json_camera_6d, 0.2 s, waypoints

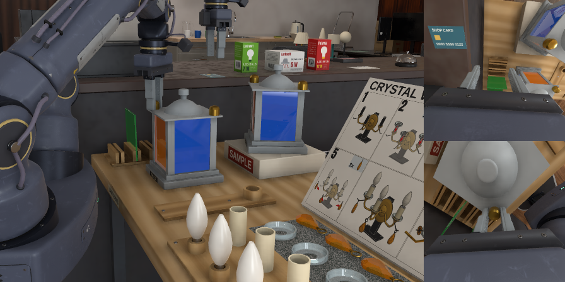R -139 -90 1135, -2 97 26, -36 23 -90, 24. L 10 -251 1337, -2 97 26, 40 24 -88, 60. Base. Camera 382, 2 -97 -26
{"right": {"position": [-0.139, -0.090, 1.135], "rotation": [0.931, 0.109, -0.348, -0.364, 0.233, -0.902], "gripper": 0.024}, "left": {"position": [0.010, -0.251, 1.337], "rotation": [0.916, -0.086, 0.393, 0.402, 0.243, -0.883], "gripper": 0.060}, "base": [0.000, 0.000, 0.000]}

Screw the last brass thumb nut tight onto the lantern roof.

{"right": {"position": [-0.140, -0.089, 1.135], "rotation": [0.809, 0.163, -0.564, -0.587, 0.200, -0.784], "gripper": 0.000}, "left": {"position": [0.010, -0.251, 1.337], "rotation": [0.915, -0.086, 0.393, 0.402, 0.243, -0.883], "gripper": 0.060}, "base": [0.000, 0.000, 0.000]}
